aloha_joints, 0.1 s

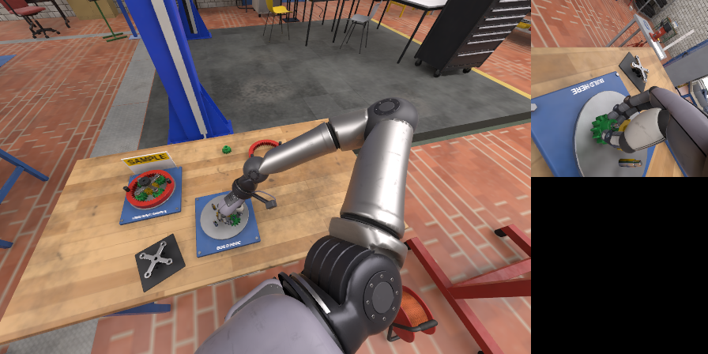R joints 127 59 32 129 -60 -28 -48, 358 -92 51, 1 0 -100, 10 100 0, 16, tips 13 24 104, 20 51 105, 5 54 106, -8 35 50. Torso joints 789. Base. Head -35 54. Camera 110 -44 592, 48 -34 -81, -57 -82 0
[2.222, 1.035, 0.552, 2.246, -1.054, -0.493, -0.830, 0.19, 0.013, 0.024, 0.104, 0.020, 0.051, 0.105, 0.005, 0.054, 0.106, -0.008, 0.035, 0.050, 0.789, 0.000, 0.000, 0.000, -0.611, 0.944]

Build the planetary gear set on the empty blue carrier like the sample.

[2.319, 1.073, 0.578, 2.238, -1.018, -0.580, -0.764, 0.29, 0.013, 0.019, 0.104, 0.020, 0.056, 0.105, 0.005, 0.058, 0.106, -0.008, 0.035, 0.050, 0.787, 0.000, 0.000, 0.000, -0.611, 0.944]
